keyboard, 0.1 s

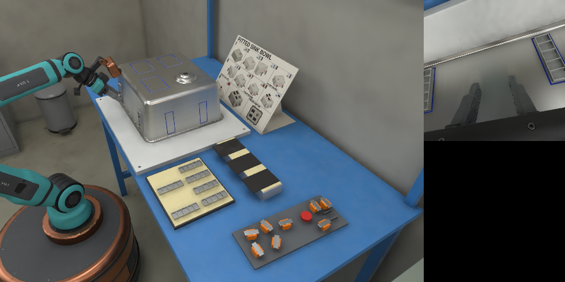R -397 685 1155, 60 75 28, -42 -1 91, 42. Base. Camera 794, 0 63 78, 100 0 0

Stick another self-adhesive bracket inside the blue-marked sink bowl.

> d8 r3 s11 k1 e1 j2
